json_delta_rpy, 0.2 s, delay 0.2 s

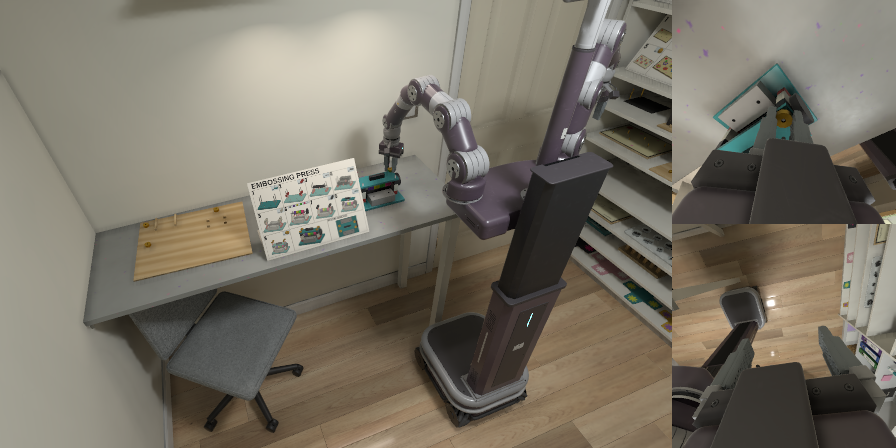R 229 -470 328, 0 0 -100, 0 -100 0, 94. L 519 224 117, 0 0 -100, -75 -67 0, 23. Base. Camera -839 914 1094, 73 -23 -65, -34 -94 -5

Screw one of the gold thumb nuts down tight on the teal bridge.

{"left": {"position": {"x": 0.0, "y": 0.9, "z": -0.1}, "rotation": {"roll": 0.0, "pitch": 0.3, "yaw": -16.8}, "grip": 0.21}}
